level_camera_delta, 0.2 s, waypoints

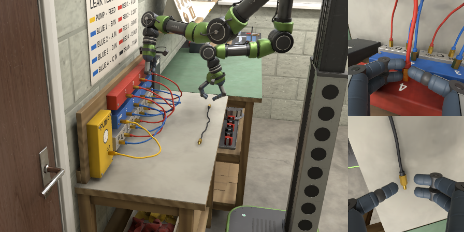R 191 705 1838, -20 98 2, -96 -20 22, 23, tips 0 -20 129, 12 20 131, -12 20 130. L -96 553 1752, 3 97 26, -19 26 -95, 5, tips 0 11 128, 12 -10 131, -12 -11 131. Base. Camera 1614, 1 40 92, 100 -2 0

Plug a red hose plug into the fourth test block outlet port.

R499500500500500500501t500500500i500500501m500500500 L494498501500500501495t500490494i500507497m500514489 B500500500
